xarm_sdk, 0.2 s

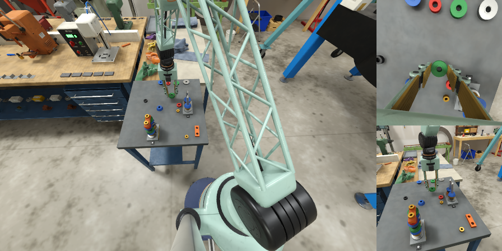R 782 302 68, 1 0 -100, 0 -100 0, 50. Camera 48 207 793, 51 -3 -86, -5 -100 0
arm.set_servo_cartesian([781.5, 301.6, 67.6, -179.8, -0.8, -0.1])
arm.set_gripper_position(242)

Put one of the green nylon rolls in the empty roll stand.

arm.set_servo_cartesian([766.8, 288.3, 110.6, -180.0, -0.1, -0.1])
arm.set_gripper_position(203)
